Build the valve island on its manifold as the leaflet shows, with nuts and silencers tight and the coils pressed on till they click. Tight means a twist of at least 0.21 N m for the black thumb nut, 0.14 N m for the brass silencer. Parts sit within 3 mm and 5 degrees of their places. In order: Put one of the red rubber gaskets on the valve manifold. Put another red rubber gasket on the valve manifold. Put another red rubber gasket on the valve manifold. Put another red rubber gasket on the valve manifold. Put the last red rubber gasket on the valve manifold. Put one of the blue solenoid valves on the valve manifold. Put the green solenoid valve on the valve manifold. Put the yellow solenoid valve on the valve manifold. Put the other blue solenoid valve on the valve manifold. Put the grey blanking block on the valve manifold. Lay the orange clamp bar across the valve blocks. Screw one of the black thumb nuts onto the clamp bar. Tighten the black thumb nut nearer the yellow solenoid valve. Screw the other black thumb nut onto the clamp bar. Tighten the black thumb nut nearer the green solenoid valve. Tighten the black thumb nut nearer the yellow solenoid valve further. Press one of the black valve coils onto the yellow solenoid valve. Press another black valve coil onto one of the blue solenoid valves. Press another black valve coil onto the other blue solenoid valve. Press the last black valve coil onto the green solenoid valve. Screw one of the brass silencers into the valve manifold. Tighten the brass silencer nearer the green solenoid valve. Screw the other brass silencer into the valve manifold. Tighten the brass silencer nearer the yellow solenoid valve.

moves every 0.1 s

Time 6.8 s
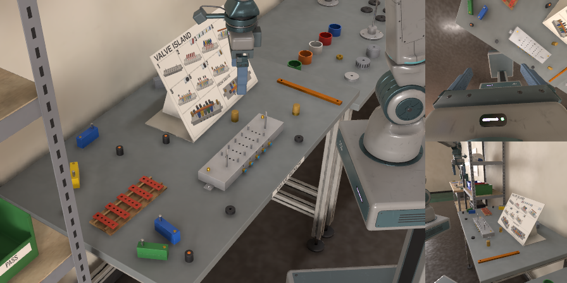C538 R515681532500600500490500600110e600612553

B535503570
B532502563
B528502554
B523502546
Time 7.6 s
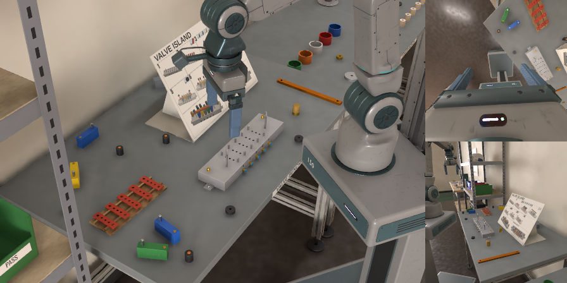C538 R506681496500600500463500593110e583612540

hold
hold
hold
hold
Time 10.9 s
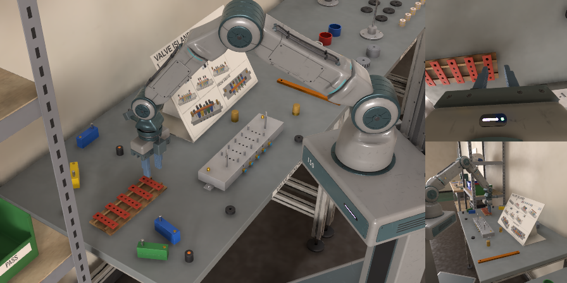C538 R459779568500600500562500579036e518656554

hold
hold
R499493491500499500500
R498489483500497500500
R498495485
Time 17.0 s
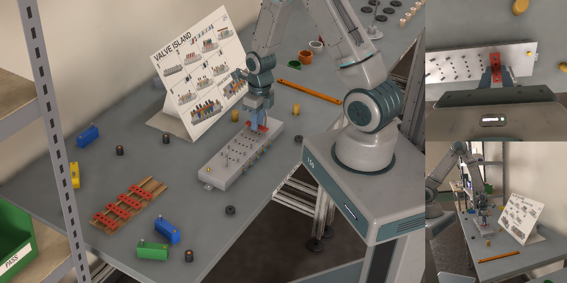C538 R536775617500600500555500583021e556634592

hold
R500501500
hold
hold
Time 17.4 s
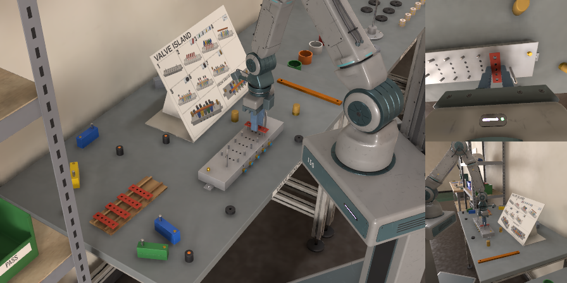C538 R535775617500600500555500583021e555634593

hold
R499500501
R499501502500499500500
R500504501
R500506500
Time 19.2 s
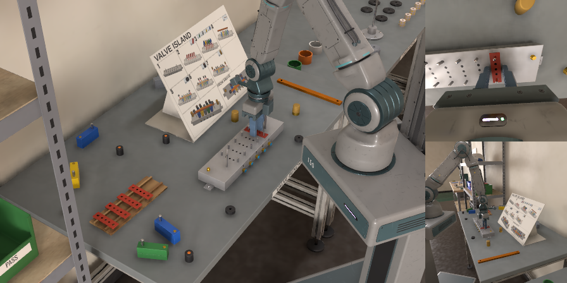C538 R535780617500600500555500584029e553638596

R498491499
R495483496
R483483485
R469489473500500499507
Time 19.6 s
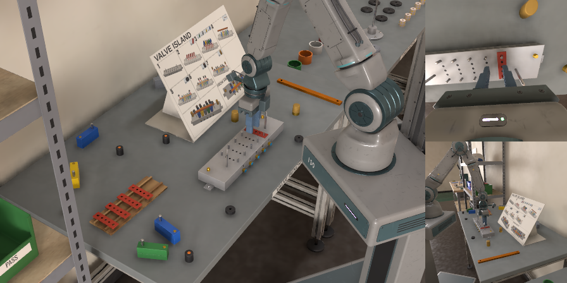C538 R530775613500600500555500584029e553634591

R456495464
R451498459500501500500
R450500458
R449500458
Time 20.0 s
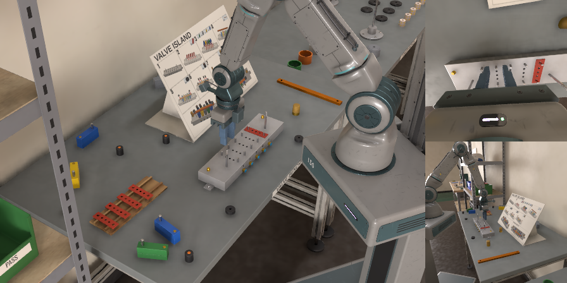C538 R509774596500600500556500583031e542635576

R449500458e478509471
R450499457e480510472
R450499458e479512470
R449500457e479514469
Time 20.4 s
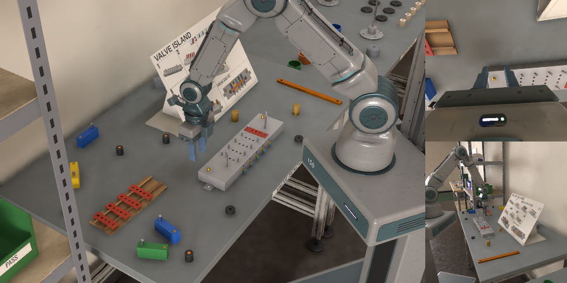C538 R488774578501600500556499583036e532639563

R449500458499501500500e480516470
R450500458e481518471
R450500458
R450500458500500501500
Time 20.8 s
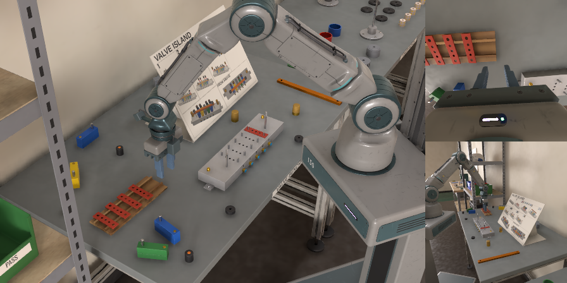C538 R466774560501600500556500583036e523647550

R454502462
R461506467
R474510479
R488512490
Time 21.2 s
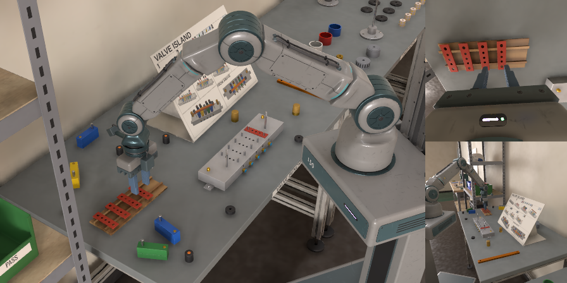C538 R452777548501600500557500582036e517658542

R496509497
R499506499
hold
hold
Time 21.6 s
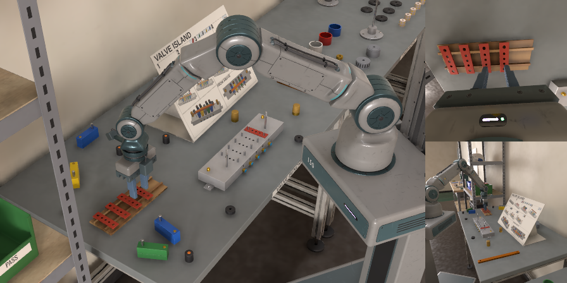C538 R451779547500600500557500582036e515660541

hold
hold
R501494510500502500500
R501489519500503500500
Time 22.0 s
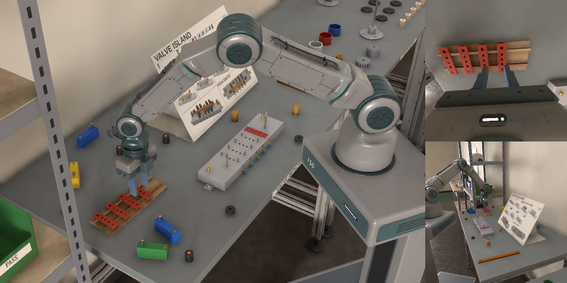C538 R451777550500600500558500581036e516659542

R501495518
R500505509500501500500
R500508502
R500505501
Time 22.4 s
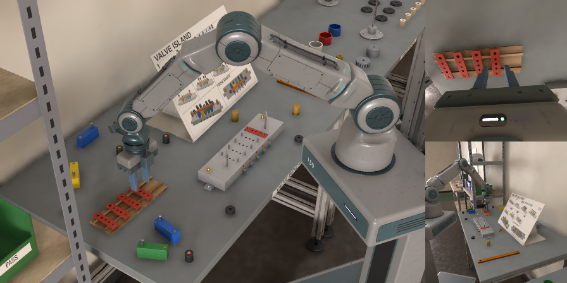C538 R451778554500600500559500581036e515660545

R500502501
hold
hold
hold
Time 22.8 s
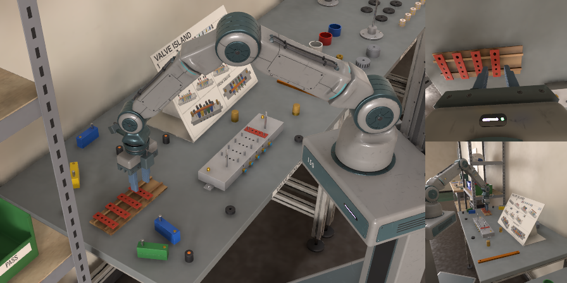C538 R451779554500600500559500581036e515660545

R500506499
R499511499
R499514499
R499513500
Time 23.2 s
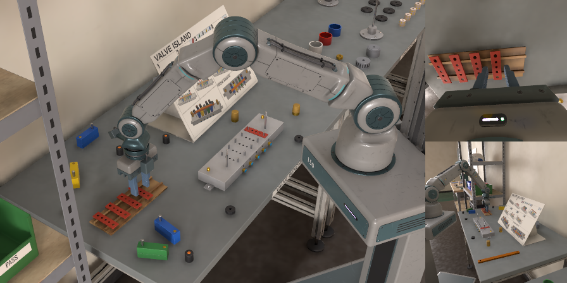C538 R451784553500600500559500581036e514663545

R500508501
R500504500
hold
R500500500
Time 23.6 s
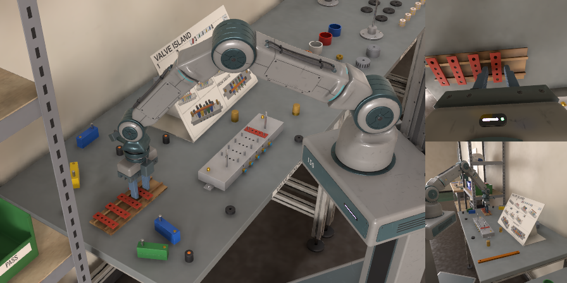C538 R451785553500600500559500581036e513664545

R500499500500500500464
hold
hold
hold
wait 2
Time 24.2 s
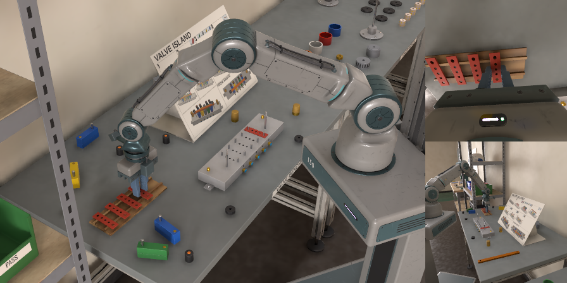C538 R451785553500600500559500581021e513664545

R503492502
R507485505
R520483515
R533485524
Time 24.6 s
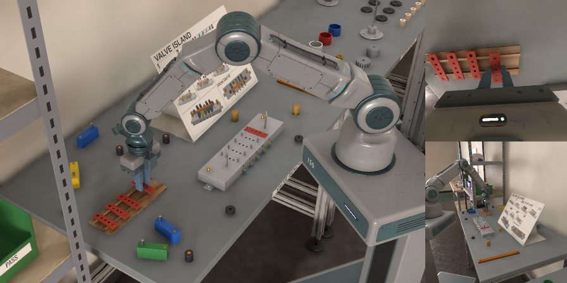C538 R455780556500600500559500581021e516659546

R542488530
R547491533500499499500
R549493534
R549493535500499500500
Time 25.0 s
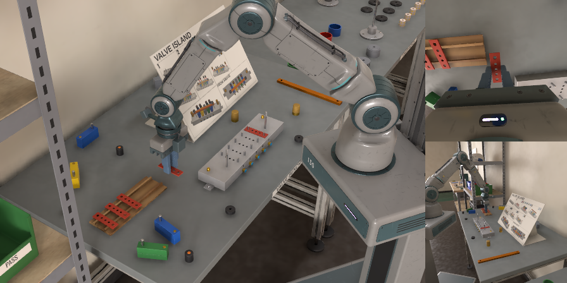C538 R474776570500600500558500581021e525646555

R549492535500499500500
R549492535
R549492534501499499500
R549492534
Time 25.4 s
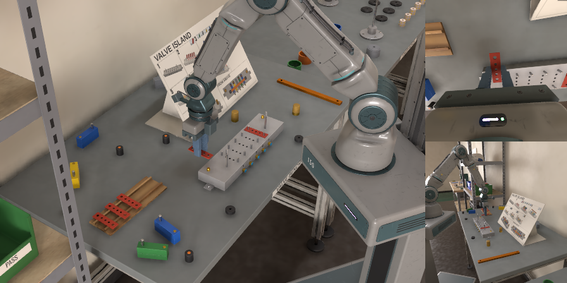C538 R495773585500600500557500582021e535637566

R549492535500499500500
R549493535
R549493535500499499500
R547494533
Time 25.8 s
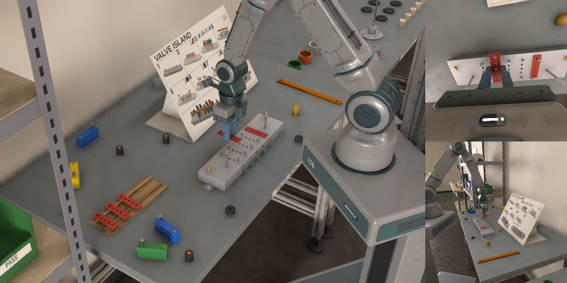C538 R517770600500600500556500583021e547631577

R540498528
R531504522500499500500
R518510512
R507512504
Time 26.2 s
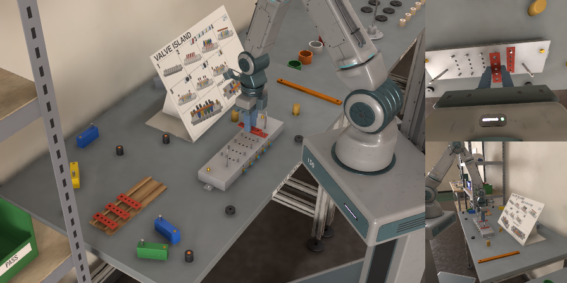C538 R530771609500600500555500584021e554631585

R501509501
R500505500
R500502500
R499501500
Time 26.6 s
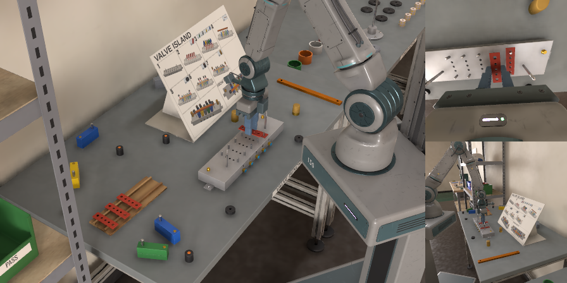C538 R530774609500600500555500584021e552632587

R499501500
hold
hold
hold
R500502500
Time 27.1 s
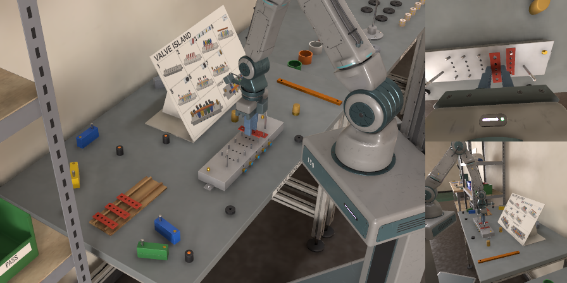C538 R530774609500600500555500584021e552633587

R499505500
R499508500
R500509500
R500508500
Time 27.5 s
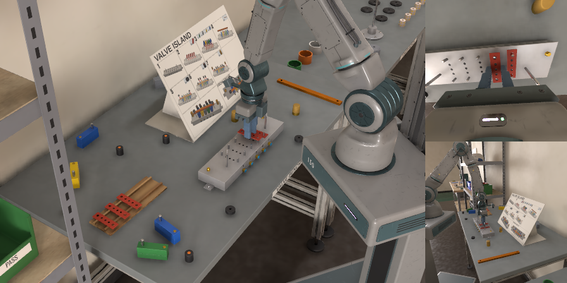C538 R530777609500600500555500584021e550635589

R500508500
R500508500
R500507500
R500504500
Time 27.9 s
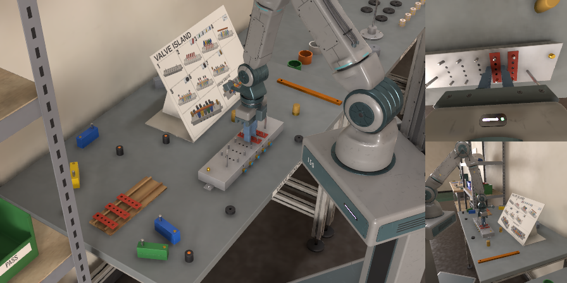C538 R530780609500600500555500584021e549637591

hold
hold
R500500500500500500510
R500500500500500500508
hold
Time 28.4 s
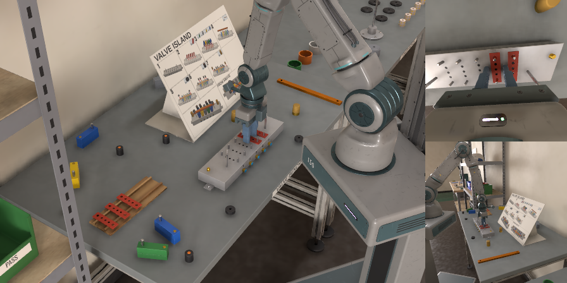C538 R530781609500600500555500584029e548638591

hold
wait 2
R499491498
R495483496
R482483486500501500500
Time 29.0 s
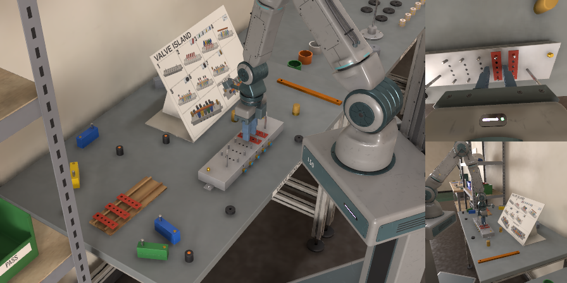C538 R529777608500600500555500584029e550635588

R468489476500501500507
R456495467
R450498463500501500500
R448500461
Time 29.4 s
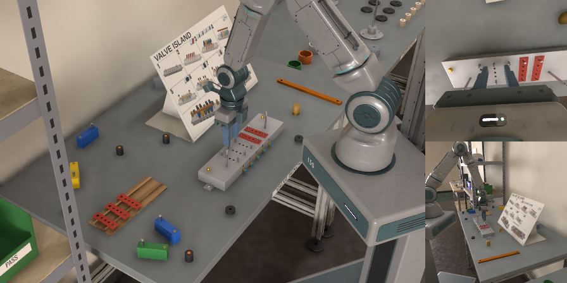C538 R512774596500600500556500583036e541635575

R448500460500501500500
R449500460500501500500
R448499461
R448500461500501500500
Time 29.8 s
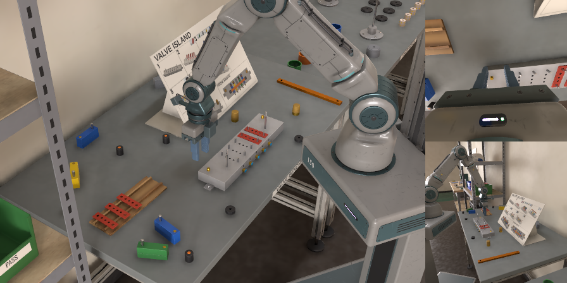C538 R490774579500600500557500582036e531640560

R448500461
R448500460500501501500
R448500461
R449500461
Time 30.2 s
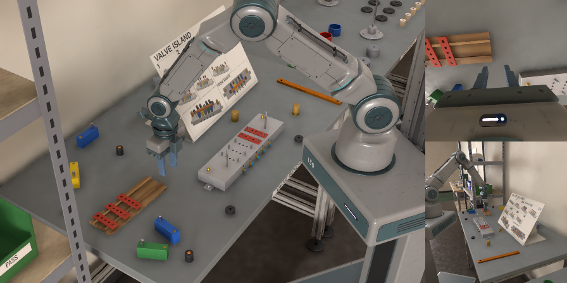C538 R467774562500600500558499581036e523648548

R449500461500501500500
R453502464
R460506470
R474510481
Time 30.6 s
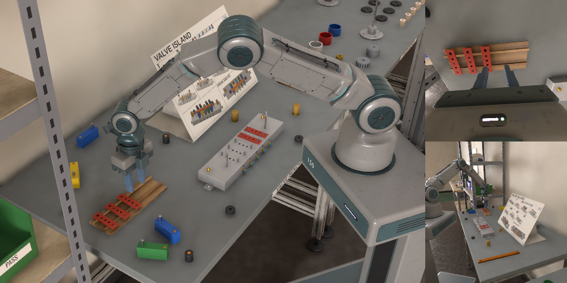C538 R447775547501600501559499581036e515661539

R488512491
R496509498499501501500
R499505500
R500502501
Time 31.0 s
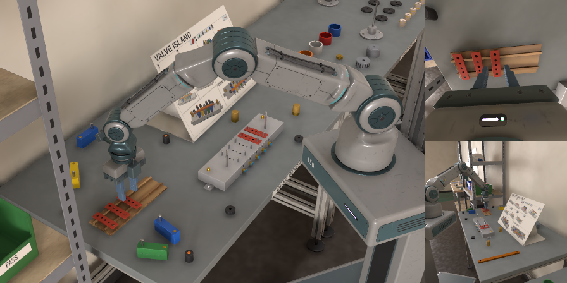C538 R444779544500600500560500580036e513666538

hold
hold
R500500500
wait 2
R501506499
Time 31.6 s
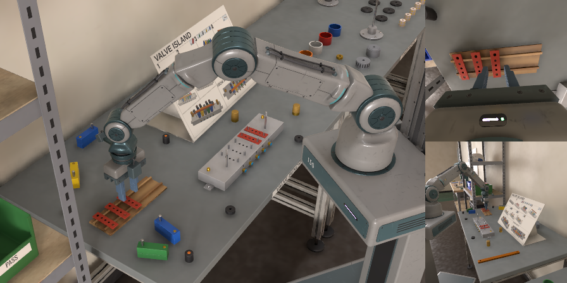C538 R444779544500600500560500580036e513666538

R501511499500499500500
R501513499
R500512500
R500508500
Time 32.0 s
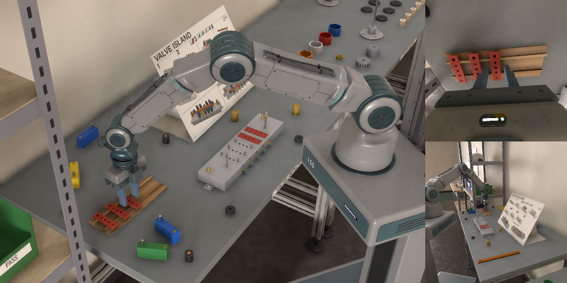C538 R444784544500600500559500580036e511669538

R500504500
hold
hold
R500500500500500500464
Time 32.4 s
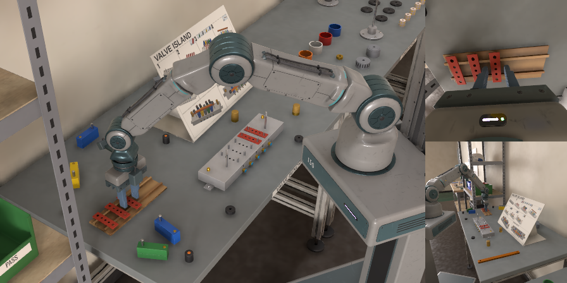C538 R444785544500600500559500581036e511669538

hold
hold
hold
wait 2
R501486501
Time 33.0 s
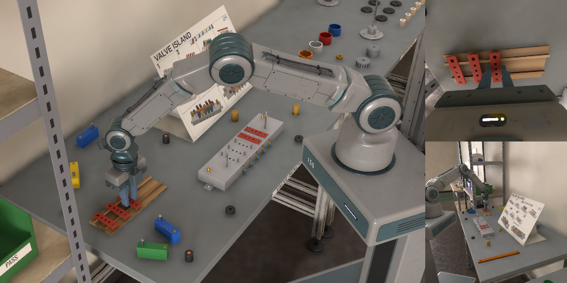C538 R445785544500600500559500580021e511669538

R503472502
R513464509
R524467517
R536477526500499500500
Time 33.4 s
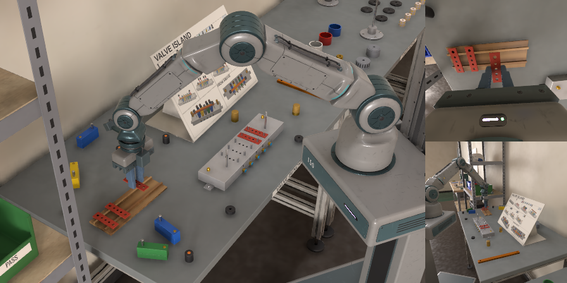C538 R451771549500600500559500581021e517657540

R546488533
R551495536
R551498537500499499500
R552499537
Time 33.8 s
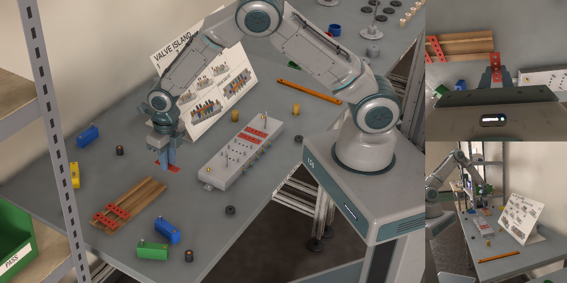C538 R473769565500600500558500582021e526644548

R552499537
R552498537501499500500
R552498537
R552498537500499499500
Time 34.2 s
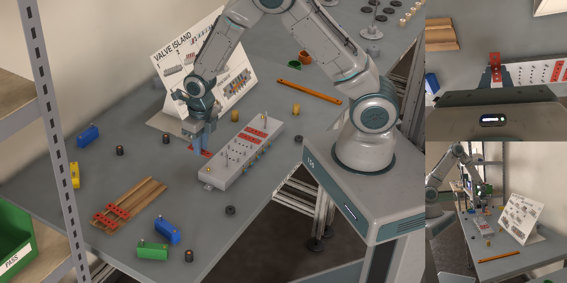C538 R495768580499600500557500582021e536635559

R552499537500499499500
R551499537
R550499536500499500500
R544503532
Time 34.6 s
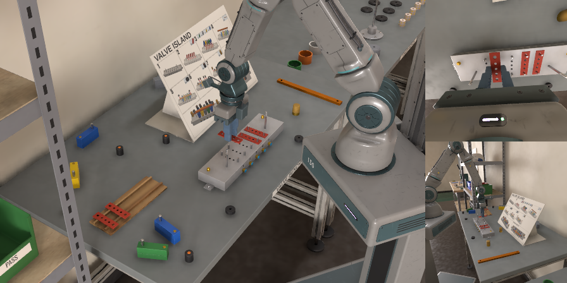C538 R517768596499600500555500583021e546630571

R536507525
R521512515
R508513506
R501510501500499499500
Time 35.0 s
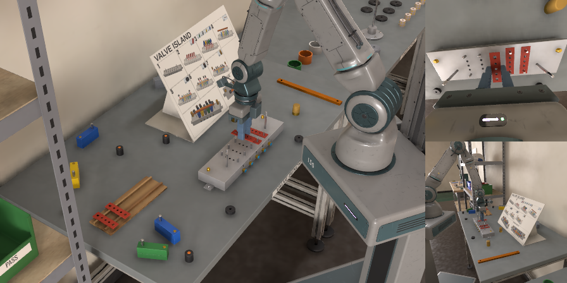C538 R525772601500600500555500583021e549631580

R500506500
hold
R500501500
hold
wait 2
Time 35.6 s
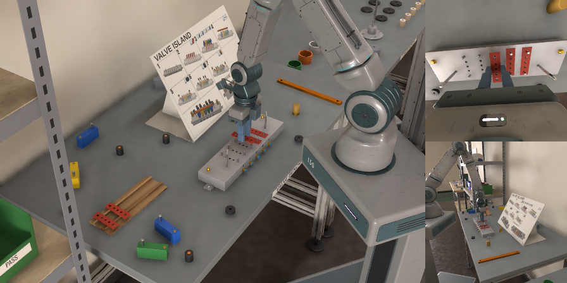C538 R525774601500600500555500584021e547633581

R500502499
R500505499
R500508499
R500509500
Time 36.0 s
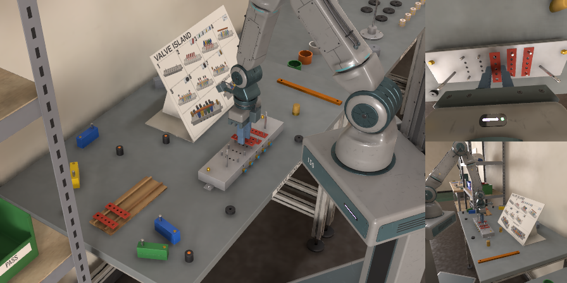C538 R525776601500600500555500584021e546634582

R500508500
R500507500
R500507500
R500507500
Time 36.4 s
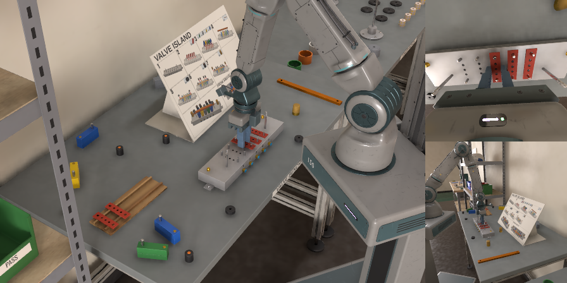C538 R525780601500600500555500584021e544636584

R500505500
R500502500
hold
hold
R500499500500501500510
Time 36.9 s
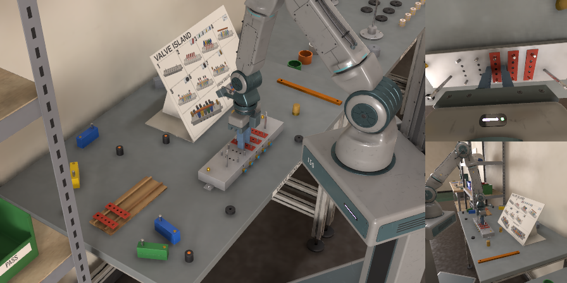C538 R525780601500600500555500584021e544637584

R500499500500501500508
R500500500
hold
hold
hold
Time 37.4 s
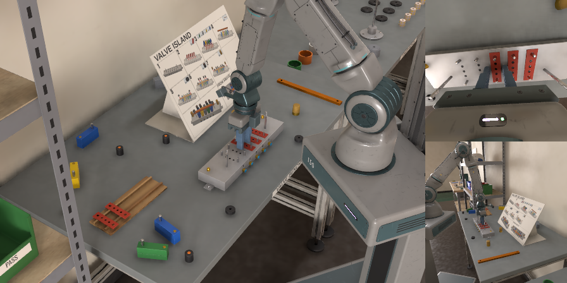C538 R525780601500600500555500583029e544637584

R499491499
R494483496
R481483486
R467489475500500500507
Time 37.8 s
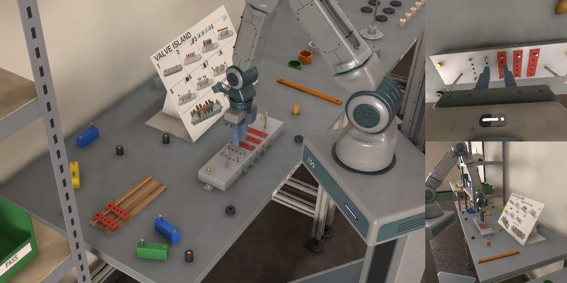C538 R519775597500600500555500583029e545634579

R455495466
R450498462500501500500
R448500460
R448500460500501500500
